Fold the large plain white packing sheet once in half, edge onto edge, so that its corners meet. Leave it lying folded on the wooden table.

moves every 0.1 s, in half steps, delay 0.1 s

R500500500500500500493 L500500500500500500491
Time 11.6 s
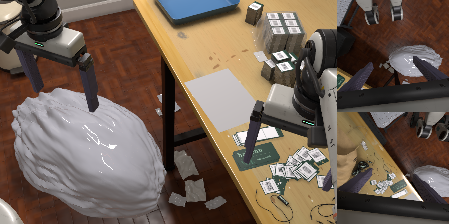C549 R551643342500600500409500541128e544597270 L445645389500600500409500541128e371589391

R498500513503512506500 L511502509499490493500
R495500530507528513486e494480514 L529506522497472480482
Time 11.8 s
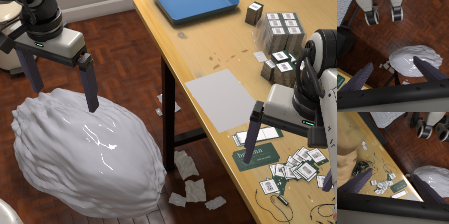C549 R551643342498600501410498544122e544596270 L446645390502600500408502538128e370590391

R494500542508538517500e493478518 L539508532495460472500
R492496547510542519493 L541508533495458469482
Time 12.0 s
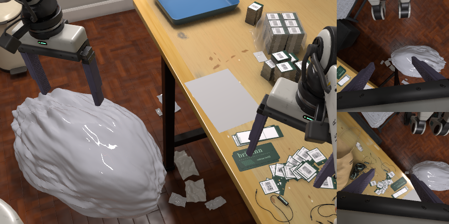C549 R550643347492600504418491556114e543594272 L450646393512599499404512524110e368591392

R494500545508542520500 L542506534495458469500
R494500545508542520492 L542506534495460469491
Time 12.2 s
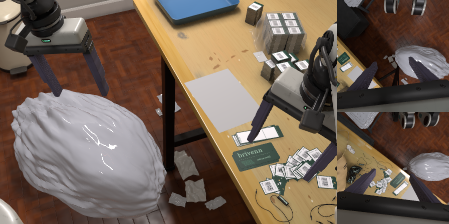C549 R550643352486599509429483568107e543593274 L455647397524597500403524508100e364594394

R494498545508542520500 L541508536493460470500
R494498545508542520493 L539506534490460470491
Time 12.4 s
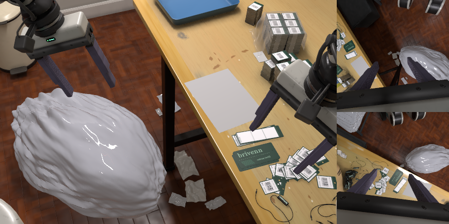C549 R549642357480597515442477578099e543593276 L459648401535594502406535493091e362596395

R494498545510542521500 L541506533489460469500
R494498545510542521493e500496508 L542504534488462467491
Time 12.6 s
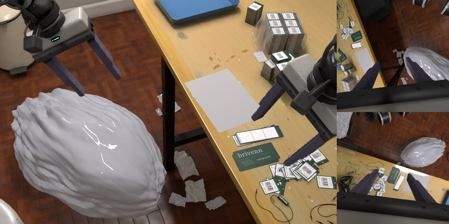C549 R548642362475595521458470586092e543594277 L464648404545589504413545477082e359599395

R495498547507540521500 L541504536485464467500
R495496547505540523493 L539504534485464467491
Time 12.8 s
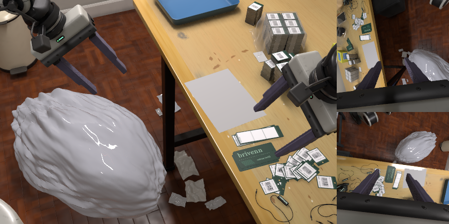C549 R548642367472592528474465590085e542593279 L468649408555584507424553463073e357602396

R497498545507540524500 L539504534482464467500
R497496545507540524493 L539504534482466467491e487524504
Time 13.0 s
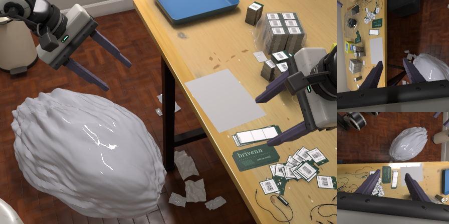C549 R547642372468588534492461592078e542594280 L472649412563577509436559450064e355605397

R495496547505540526500 L539504537481466466500e490526504
R495496547505538526493e497496506 L538502536479468464491e490530507
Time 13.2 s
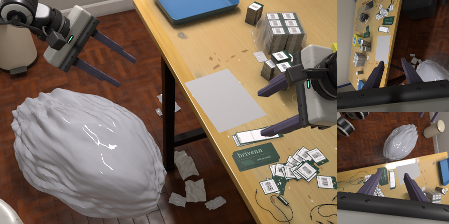C549 R546641377465585541510460591071e543594280 L477650416571569513451562438055e354608397

R498496547505538526500 L538502536476470464500
R498494547505538526493 L538502536476472464491
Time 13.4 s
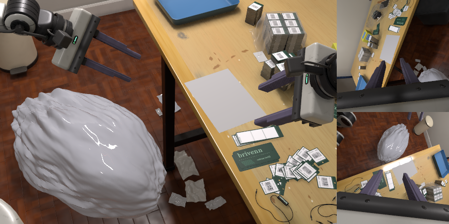C549 R546641382464580547527460588064e542594281 L481650420578560516467561428046e354612398

R499498545505538528500 L538502536476472464500
R498496547505538528492 L536502534475474463490
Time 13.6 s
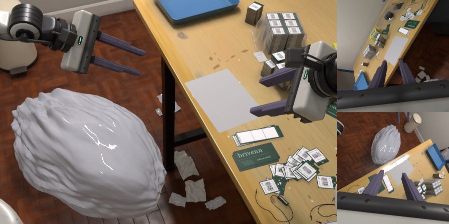C549 R546640387463576554543463582057e543595282 L485650424584551519483558420037e354616398

R497496545505538528500 L536500534475476463500
R497496545505536528493e499498501 L535500536472476463491
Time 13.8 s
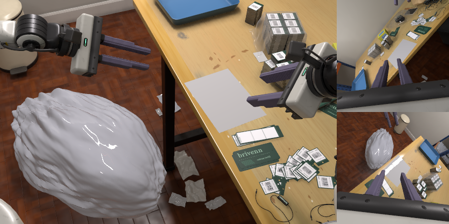C549 R545640393463571560558467574049e543595282 L489650428588541523498551414027e356621398

R501496544505536531500e499496504 L535500536471478461500
R499494545505536531493e501502507 L535500536472480460492
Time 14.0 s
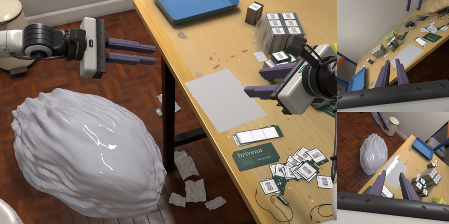C549 R546639397464565567571473565042e542595282 L493650431592531526512540409018e358629398

R499496545505534531500 L533500537472482460500
R501496547505534531493 L533502537472482460490
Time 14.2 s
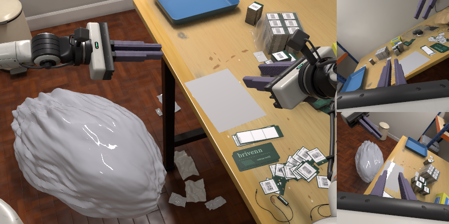C549 R545639402466560572582482554035e543596283 L497650435594520529523528407010e361639396

R501494547505534531500 L532500539472484460500
R501496544505534531500 L531502540472484460500
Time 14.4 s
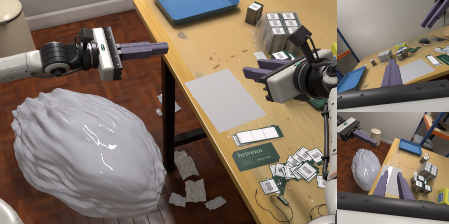C549 R545638408468555578590491543028e543596284 L500651439594509533532513406000e366650392

R502498531505526523500 L521502530479486470500
R501498513 L510504513
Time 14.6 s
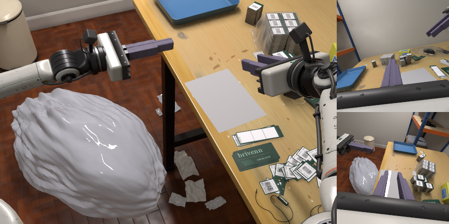C549 R546638411472550582594500533028e543596285 L503651443593501538538501407000e372657388

R500498503501502501500 L501498504499498496500
R500498500
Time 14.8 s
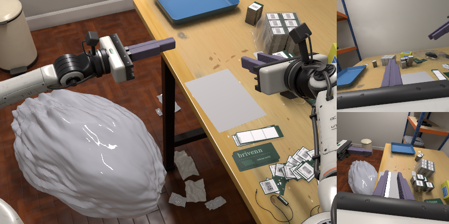C549 R546638412472550582595500532028e543596285 L503651443592500538538500408000e372658387

hold
hold
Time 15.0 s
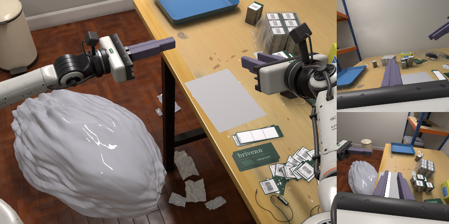C549 R546638412472550582595500532028e543596285 L503651443592500538538500408000e372659387

R499502499 L499502499
R500510500e500512500 L500512500e499510501
R500524500e500524500 L500522500e499522501
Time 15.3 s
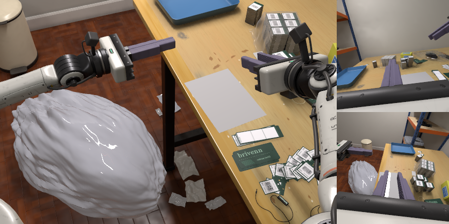C549 R546638412472550582595500532028e543597285 L503651443592500538538500408000e372659387

R500534500e500534500 L500534500e500534500
R500542500e500540500 L500542500e500540500
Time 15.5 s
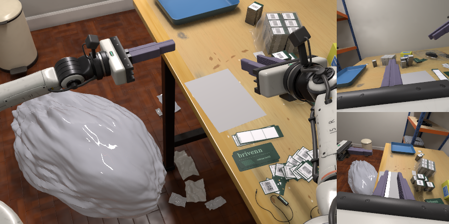C549 R546642412472550582595500532028e543601285 L503654443592500538538500408000e372663387

R500550500e500546500 L500550500e501544499
R500550500e500544500 L500548500e501544499
